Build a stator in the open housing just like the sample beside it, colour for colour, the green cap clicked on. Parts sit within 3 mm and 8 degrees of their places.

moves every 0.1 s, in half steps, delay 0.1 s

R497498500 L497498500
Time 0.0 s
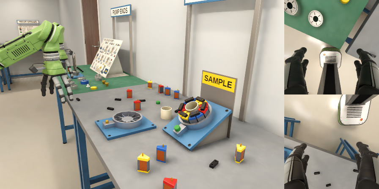C517 R410567463500600499422501562126t518426647i518574647m482574647r482426647e340531445 L378567565499600500579501439126t518574647i518426647m482426647r482574647e314528531

R497494500 L497494500
R498484499e500486500 L498484499e500486500
R497478498e500478500 L497476498e500476500
R497478498e500480500 L497478498e500476500
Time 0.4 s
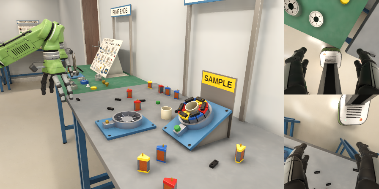C517 R410564463500600499422501562126t518426647i518574647m482574647r482426647e340528445 L378565565499600500579501439126t518574647i518426647m482426647r482574647e314526531

hold
R497498500
hold
hold
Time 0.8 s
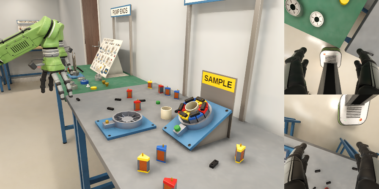C517 R410563463500600499422501562126t518426647i518574647m482574647r482426647e340527445 L378564564499600500579501439126t518574647i518426647m482426647r482574647e314525531

hold
R513490499501494498500t500504500i500496500m500496500r500504500 L481494513497494500500t500495500i500505500m500505500r500495500
R530482502502488497500t500510500i500490500m500490500r500510500e527482507 L460490528495486504500t500490500i500510500m500510500r500490500
R547474504504478498500t500512500i500489500m500489500r500511500e540468509 L438488542490476507500t500488500i500512500m500512500r500488500
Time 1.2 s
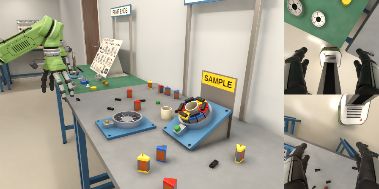C517 R413562464501600500419501559122t518431647i518569647m482569647r482431647e342525446 L374563567498600498582501443121t518569647i518431647m482431647r482569647e312524532

R555468505505470496500t500510500i500489500m500489500r500511500e547462509 L427486551486470510500t500490500i500511500m500511500r500489500
R563462505508460496500t500507500i500489500m500489500r500511500e555462509 L415484558481460509500t500493500i500511500m500511500r500489500
R564458506509454494500t500505500i500489500m500489500r500511500 L408480557479452509500t500495500i500511500m500511500r500489500
R568456504509452494500t500505500i500489500m500489500r500511500 L405478558477446508500t500495500i500511500m500511500r500489500
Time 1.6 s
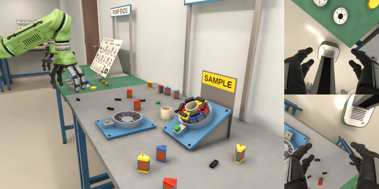C517 R424556465501600504408500539098t518442647i518556647m482556647r482444647e350519448 L360560576494599487593500463098t518558647i518444647m482444647r482556647e307520537

R570456505511452495500t500506500i500489500m500489500r500511500 L408480557477442505500t500494500i500511500m500511500r500489500
R567458503510458497500t500507500i500489500m500489500r500511500 L409480556478440504500t500493500i500511500m500511500r500489500
R561462504507466497500t500508500i500489500m500489500r500511500 L410480554479438502500t500492500i500511500m500511500r500489500
R549468503505476496500t500509500i500489500m500489500r500511500 L410478551484436498500t500491500i500512500m500512500r500488500
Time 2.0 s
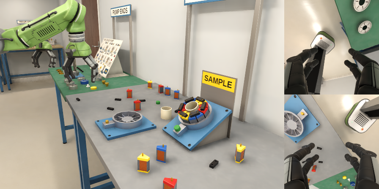C517 R440547466500599512400500505075t518451647i518542647m482542647r482458647e368510450 L339556588503595468600500510075t518549647i518459647m482459647r482541647e295507546

R538476502504484498500t500509500i500488500m500488500r500512500 L409478548488436499500t500491500i500512500m500512500r500488500
R522486501t500509500i500490500m500490500r500510500 L410480544493436500500t500491500i500506500m500506500r500494500
R506492499501498498500t500509500i500494500m500494500r500506500 L412484541497434500500t500490500i500506500m500506500r500495500e449496496
Rt500512500i500496500m500496500r500504500 L412486538502434501500t500488500r500496500e450498487
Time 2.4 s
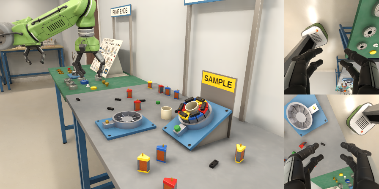C517 R446544467499599513400500498054t518461647i518531647m482531647r482469647e374507450 L324552597518592466587501549055t518539647i518468647m482468647r482532647e286506547

R497498498t500503499i500495499m500495499r500505499 L410486534503436502500t500497499i500506499m500506499r500494499e455498480
Rt500511497i500482495m500482495r500518495 L410486530505436506500t500489497i500520495m500520495r500480495e460508477
Rt500504500i500500499m500500499r500500499 L412486524506436509500t500496500i500501500m500501500r500499500e465514473
Rt500508499i500493498m500493498r500507498 L410488520505436513500t500490499i500509498m500509498r500491498
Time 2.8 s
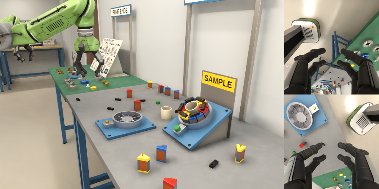C517 R446543467500599514400500498032t518471645i518520645m482520645r482480645e374507450 L306549604529594481555500584032t518528645i518480645m482480645r482520645e276506543

Rt500499501i500509502m500509502r500491502 L407488517506436516500t500501501i500490502m500490502r500509502
L399486514504436518500i500493501m500493501
L393484510502438518500t500504501e479494481
L398484506500446517500e482486487
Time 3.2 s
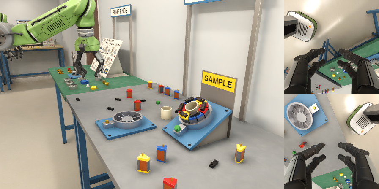C517 R446544467500599513400500498038t518472646i518527646m482527646r482473646e374507450 L284546608523597498505501600038t518527646i518473646m482473646r482526646e269509536

L408486506500456514500
L426490504499468512500
L444492502499480509500
L468496500498490506500
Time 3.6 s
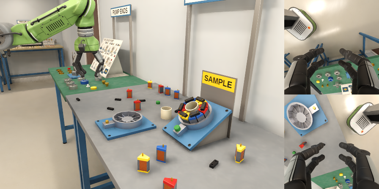C517 R446543467500599513400500498039t518472646i518528646m482528646r482472646e374507450 L268544609515599502480501598039t518528647i518472646m482472646r482527646e266507535

hold
hold
hold
hold
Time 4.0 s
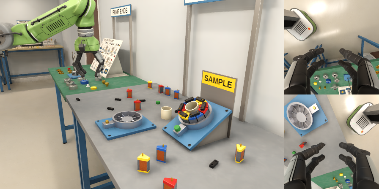C517 R446544467500599513400500498039t518472646i518528646m482528646r482472646e374507450 L267544609514599502479501598039t518528647i518472646m482472646r482527646e266507536

hold
L498500496
R498498496
L497498498
hold
R498500499
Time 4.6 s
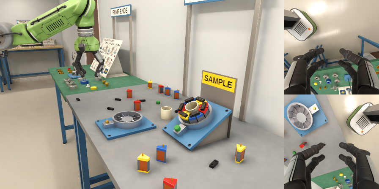C517 R446543466500599513400500498039t518472646i518528646m482528646r482472646e374507450 L266544609514599502479501598039t518528647i518472646m482472646r482527646e266507535

hold
B502497499
B506492496
B511485492
B515478487
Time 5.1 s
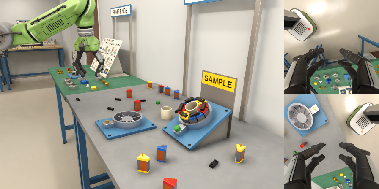C517 R447543465501599513400501499039t518472646i518528646m482528646r482472646e378507449 L269544609514599502479501598039t518528647i518472646m482472646r482527646e270507536

B520470484
B524464481
B528458478
B532454474
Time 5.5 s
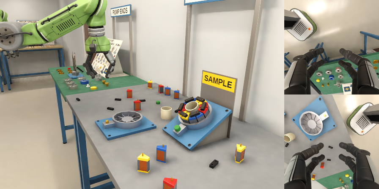C517 R464543457501599513400501504039t518472646i518528646m482528646r482472646e394507443 L292544609514599501484501599039t518528647i518472646m482472646r482527646e291507535

B535449472
B537445471
B538442469
B540440468
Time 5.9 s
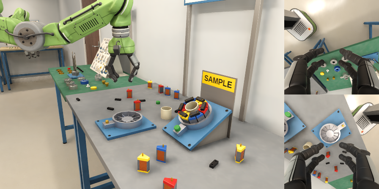C517 R489543441502599513401501512039t518472646i518528646m482528646r482472646e419507432 L330544607514599500492501600039t518528647i518472646m482472646r482527646e325507533

B540439467
B541439467
B541439467
B540440468
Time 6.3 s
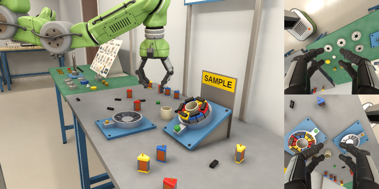C517 R516544419503599513402500521039t518472646i518528646m482528646r482472646e446507418 L375544599514599499502501600039t518528647i518472646m482472646r482527646e362507527

B538443469
B536446471
B533450473
B530455476
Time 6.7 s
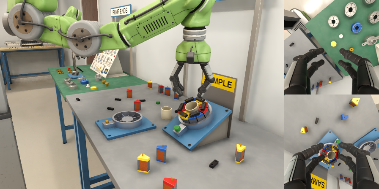C517 R540544397504599513405500530039t518472646i518528646m482528646r482472646e469507402 L415544589513599497511501599039t518528647i518472646m482472646r482527646e394507518

B527461478
B523466482
B519472485
B514479489
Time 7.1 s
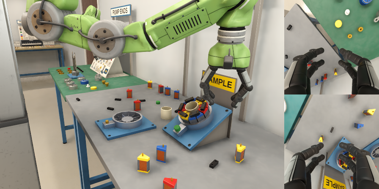C517 R555544381505599513406500535039t518472646i518528646m482528646r482472646e483507391 L442544580513599497517501599039t518528647i518472646m482472646r482527646e415507511

B510487492
B504494497
hold
hold
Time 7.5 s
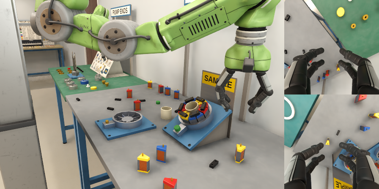C517 R560544376505599513407500537039t518472646i518528646m482528646r482472646e486507389 L450544577513599497518501598039t518528647i518472646m482472646r482527646e420507509

hold
hold
hold
hold
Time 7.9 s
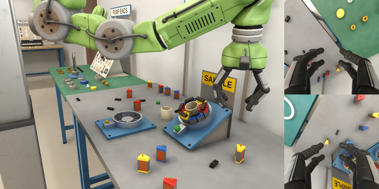C517 R558543376506599512407501537039t518472646i518528646m482528646r482472646e486507389 L448544577514599496518501598039t518528647i518472646m482472646r482527646e420507510

hold
hold
hold
hold
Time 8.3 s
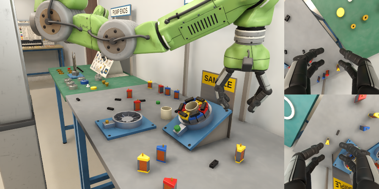C517 R559544376505599512407500537039t518472646i518528646m482528646r482472646e486507389 L449544577513599496518501598039t518528647i518472646m482472646r482527646e420507510

R501506506500488500500
R506520512498476499500
R510530514497464500500
R511534515497454500500
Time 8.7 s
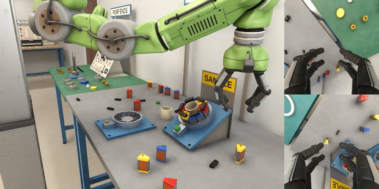C517 R560546378504599512404501526039t518472646i518528646m482528646r482472646e488508389 L449544577513599496518501598039t518528647i518472646m482472646r482527646e420507510

R508536516497446500500
R508536516498440499500
R508534516497436498500
R508534516497436498500
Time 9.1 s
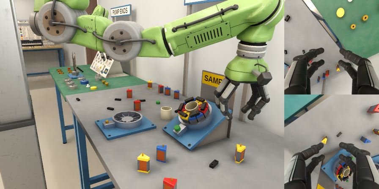C517 R562554381499599511401500486039t518472646i518528646m482528646r482472646e490508390 L449544577513599496518501598039t518528647i518472646m482472646r482527646e420507510

R507536517497436498500
R506540519497436498500
R508540520498438496500
R507540517498442496500
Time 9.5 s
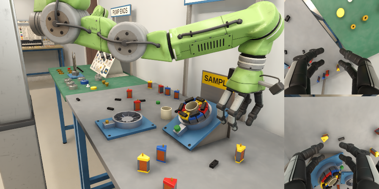C517 R564561384496600508415500448039t518472646i518528646m482528646r482472646e492509391 L449544577513599496518501598039t518528647i518472646m482472646r482527646e420507510

R508538516500450497500
R504536515500458497500
R502534511500472497500
R501528506500484497500
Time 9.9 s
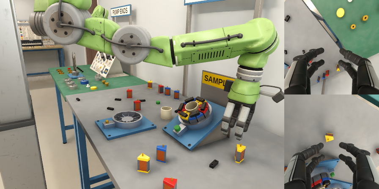C517 R566570388494600505442501418039t518472646i518528646m482528646r482472646e493511393 L449544577513599496518501598039t518528647i518472646m482472646r482527646e420507510

R502514501
R500504500
hold
hold
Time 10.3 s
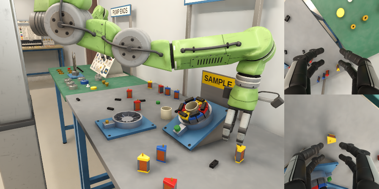C517 R566573388495600504446501416039t518472646i518528646m482528646r482472646e493512393 L449544577513599496518501598039t518528647i518472646m482472646r482527646e420507510

hold
hold
R498500499
R498502499
R498502499
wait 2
